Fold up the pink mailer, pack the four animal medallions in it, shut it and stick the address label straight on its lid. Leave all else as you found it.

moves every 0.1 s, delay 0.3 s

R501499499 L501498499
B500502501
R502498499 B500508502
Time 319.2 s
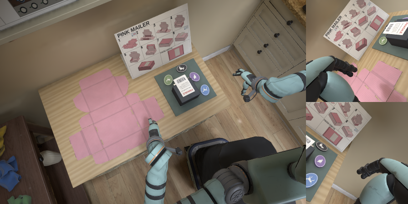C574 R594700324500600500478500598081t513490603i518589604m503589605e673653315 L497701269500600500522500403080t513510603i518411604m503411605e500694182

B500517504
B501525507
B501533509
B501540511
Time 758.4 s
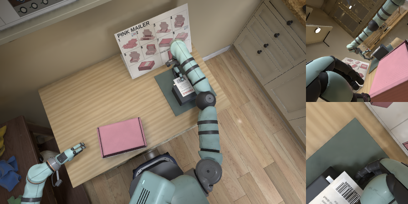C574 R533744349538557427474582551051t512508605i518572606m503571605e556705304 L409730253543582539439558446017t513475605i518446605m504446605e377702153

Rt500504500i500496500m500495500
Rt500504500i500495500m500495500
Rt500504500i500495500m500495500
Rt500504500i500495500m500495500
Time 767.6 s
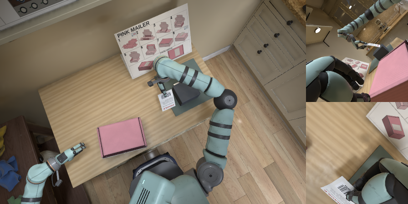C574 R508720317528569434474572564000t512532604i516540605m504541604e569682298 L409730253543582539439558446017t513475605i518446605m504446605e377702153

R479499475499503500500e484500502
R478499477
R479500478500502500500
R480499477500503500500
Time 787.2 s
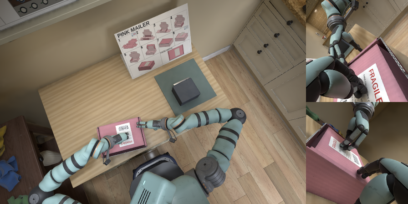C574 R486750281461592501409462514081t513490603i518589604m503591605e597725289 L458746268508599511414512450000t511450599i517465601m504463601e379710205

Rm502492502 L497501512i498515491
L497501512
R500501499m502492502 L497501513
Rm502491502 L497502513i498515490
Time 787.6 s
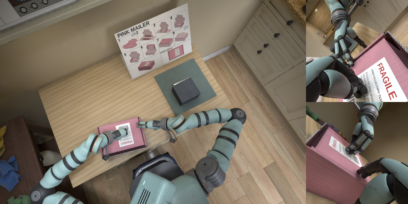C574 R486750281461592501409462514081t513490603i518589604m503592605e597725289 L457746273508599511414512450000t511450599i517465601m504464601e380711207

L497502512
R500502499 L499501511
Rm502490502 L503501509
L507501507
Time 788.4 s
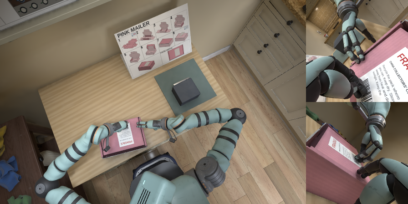C574 R486750281461592501409461514081t513490603i518589604m504591605e597725289 L458746282508599511414512450000t511450599i517467600m504463601e383711214

L506502488
Rm500490501 L505502486i499514491
L505501485
L504501485
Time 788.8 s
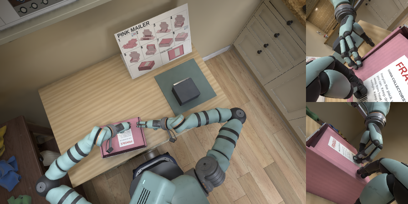C574 R486750281461592501409462514081t513490603i518589604m504590605e597725289 L461746279508599511414512450000t511450599i517466601m504464601e384711215

Rm500489502 L504501486
L504501486
L504501485
L504501485
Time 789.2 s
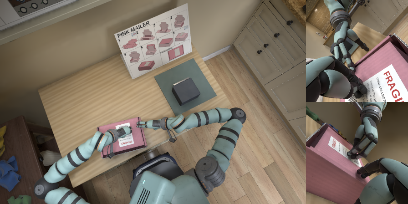C574 R486750281461592500409462514081t513490603i518589604m504590605e597725289 L463746274508599511415512450000t511450599i517466601m504464601e383711213

L504501485
L504501486
Rm501489502 L503501486
L503501486
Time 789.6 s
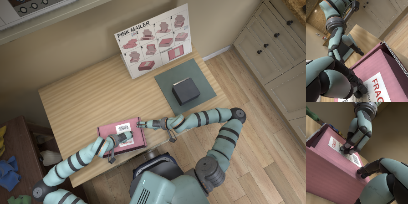C574 R486750281461592501409462514081t513490603i518589604m503590605e597725289 L464746268508599511415512450000t511450599i517466601m504464601e381711210

L500501487
Rm501488501 L497501489
L493501491
Rm500488501 L489501493i498515490
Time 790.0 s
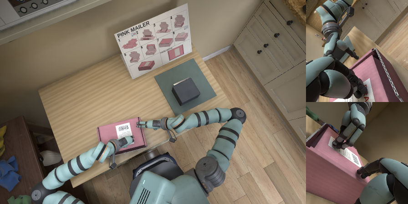C574 R486750281461592501409462514081t513490603i518589604m504590605e597725289 L465746262508599511414512450000t511450599i517465601m504464601e380711208

L487501494
L487501496
L487501497
L488501498i498515490
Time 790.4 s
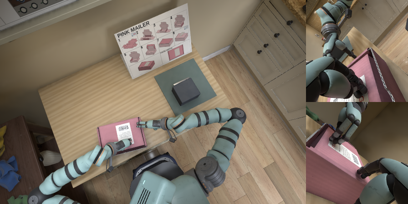C574 R486750281461592501409462514081t513490603i518589604m504590605e597725289 L462746259508599511415513450000t511450599i517465602m504463601e378711203

L489501501
L491501504
L493501508
L495501511
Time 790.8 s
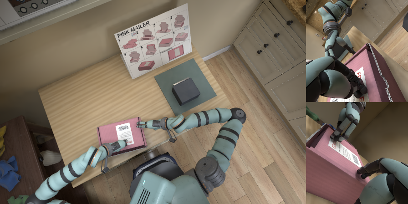C574 R486750281461592501409462514081t513490603i518589604m503590605e597725289 L456746259508599511414513450000t511450599i517465601m504463601e376710197

L497501512
L497501512
R501502499 L497501512
L497501512
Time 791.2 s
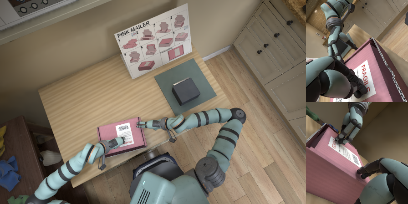C574 R486750281461592501409462514081t513490603i518589604m503589605e597725289 L454746262508599511414512450000t511450599i517466601m504463601e376710197

Rm501489502 L497501512
L497501512
L497501512
L497501512
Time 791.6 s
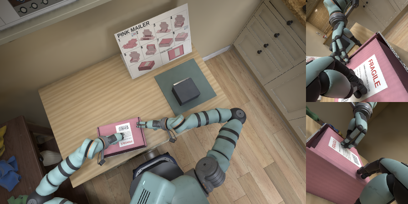C574 R486750281461592501409462514081t513490603i518589604m503590605e597725289 L452746267508599511414512450000t511450599i517466600m504463601e377711200

L497502512
L497501512
L497501512
L497501511
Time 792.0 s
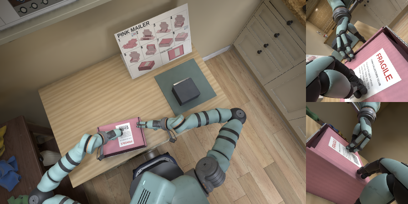C574 R486750281461592501409462514081t513490603i518589604m503590605e597725289 L451746272508599511414512450000t511449599i517466600m504463601e378711203

L497501511
Rm502488501 L498501510
L499502506
hold
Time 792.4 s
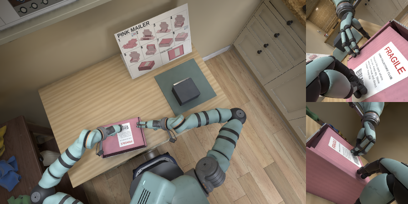C574 R486750281461592501409461514081t513490603i518589604m503590605e597725289 L450746277508599511414512450000t511449599i517466600m504463601e380712206

hold
Rm501489501 L500502501
L500502503
L500501506
L502501507
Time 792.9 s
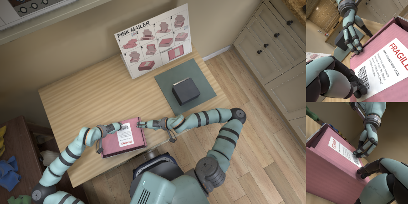C574 R486750281461592501409461514081t513490603i518589604m504589605e597725289 L449746279508599511414512450000t511449599i517467600m504463601e380712208

L504501507
R501501499 L507502505
Rm500490502 L510502503
L511501502i499513492
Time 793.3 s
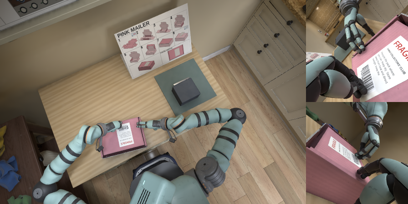C574 R486750281461592501409461514081t513490603i518589604m504589605e597725289 L450746282508599511414512450000t511449599i517467600m504463601e381712210

R501502499 L512501502
Rm500491501 L512501503
L512501503
L511502502
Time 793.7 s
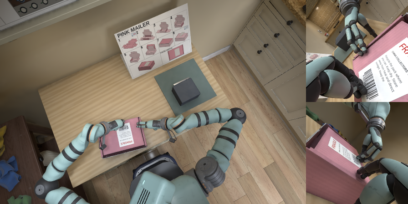C574 R486750281461592501409462514081t513490603i518589604m504589606e597724289 L453746283508599511414512450000t511449599i517467600m504464601e383712213

L511502502
L510501502
L509501502
Rm500492501
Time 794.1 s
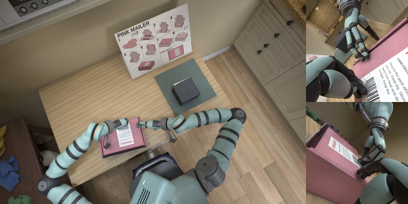C574 R486750281461592501409462514081t513490603i518589604m504589605e597724289 L458746285508599511414512450000t511449599i517467600m504464601e385713216

hold
R500501499
hold
R501501500 L501500499t506479484i499512492m500505497
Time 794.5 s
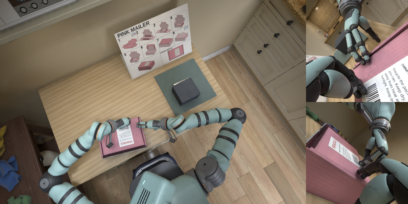C574 R486750281461592501409462514081t513490603i518589604m504589605e597724289 L460746285508599511414512450000t511449599i517467600m504464601e386713218

R502496500 L498491498t504495497i500498501m500492503
R502491499m500493502 L494481496t501532509i502469509m499466508
R502486499 L490476494t500552507i502451504m499449505
R502483500m500504500 L486477492t498558505i501456503m499452506
R503482502m500507499 L481479489t498555504i500459498m500461503
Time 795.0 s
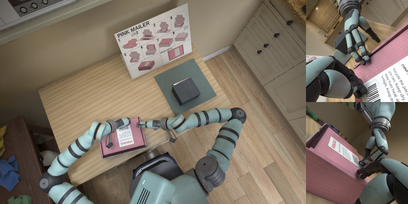C574 R486749281462592500408462514081t513490603i518589604m504586606e597724289 L460744285508599511414512450000t512449599i517464602m504463601e386712218

R504483504500501499500m500507498 L478480487t502527496i498484496m501485497
R505484507501501498500 L477481486
R505486510501502498500 L476482485
R506486511500502498500 L474484482501498498500i500497499m500498500
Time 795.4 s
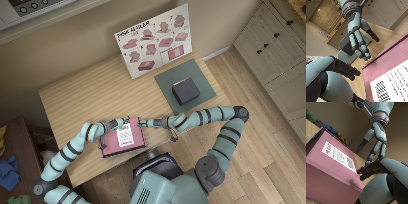C574 R488743282462593500408463514081t513490603i518589604m504586607e598718290 L454735282508599511414512450068t510499606i519419607m503417607e383707213

R507484510500502498500 L474486480502496495500t500501500
R507484509501502497500 L474488479502496494500
R508486509501502497500 L473490479502496494500
R508486510501502497500 L473491480502496494500
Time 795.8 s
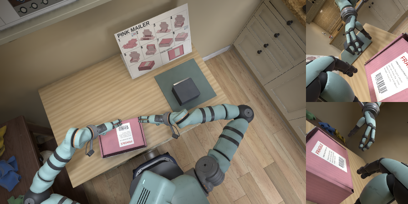C574 R490737286465594502408465516081t513490603i518589604m504590605e600710289 L443727276509599512415514449080t513510603i517413605m504411605e378704202

R508485510501502498500 L474491480502496495500
R508485510500502498500 L474491480502496495500
R509486510500502497500 L474490481502496495500
R508487509501502498500 L474491483502497495500
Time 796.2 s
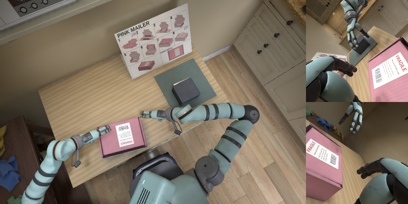C574 R493731291469595504407469518081t513490603i518589604m504590605e602704287 L431723267517597517421524444080t513511603i518411604m504410605e374703185

R507488509501502498500 L476493484502497495500
R506489508 L478493484502497495500
R506490508500501498500 L481493485502497496500
R504493504 L490495491
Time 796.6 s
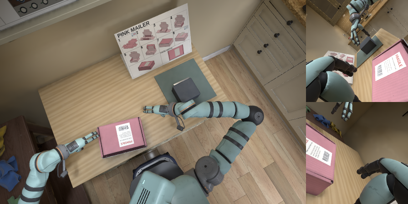C574 R497725295472596505406472521081t513490603i518589604m504590605e604699285 L420719260524595522426532441080t513511603i518411604m504410605e374700169

R502497501
hold
hold
hold
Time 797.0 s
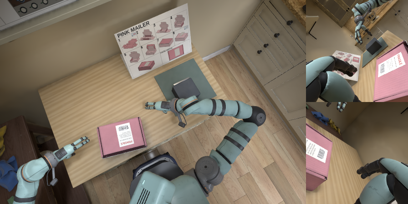C574 R499721299475597505406474522081t513490603i518589604m504590605e604697284 L412716255528593526430538439080t513511603i518411604m504410605e377695159

L500498498
hold
R502499499
R502499499
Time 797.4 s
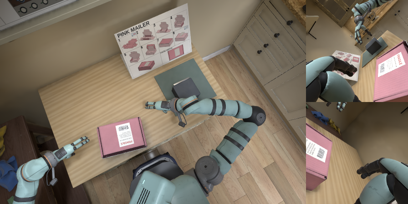C574 R499722299475597505406474522081t513490603i518589604m504590605e604697284 L412717255528593525430538439080t513511603i518411604m504410605e376696160

hold
L501499499
hold
hold
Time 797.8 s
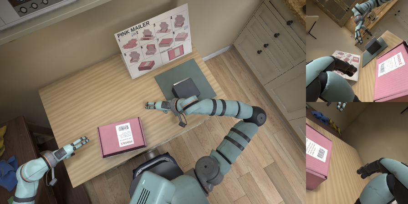C574 R499722299475597506406474522081t513490603i518589604m504590605e605697284 L412716255528593525430538439080t513511603i518411604m504410605e377695159

hold
hold
hold
hold
